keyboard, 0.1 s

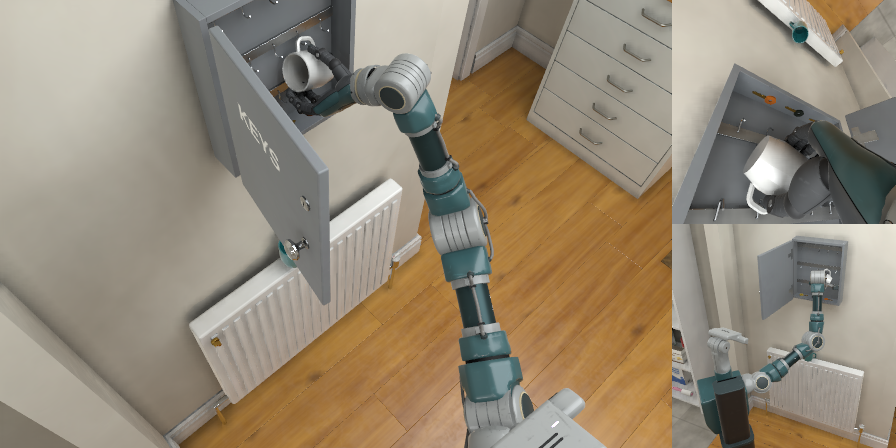R -49 738 807, -68 -6 73, -30 93 -21, 62, tips 15 8 124, 20 84 125, 4 84 125, -13 86 122, -28 81 109. Camera 2089, 0 84 54, 100 0 0

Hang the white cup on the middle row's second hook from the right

> f1 x15 thumb 0 -11 2 index 0 6 1 middle 0 4 0 ring 0 1 0
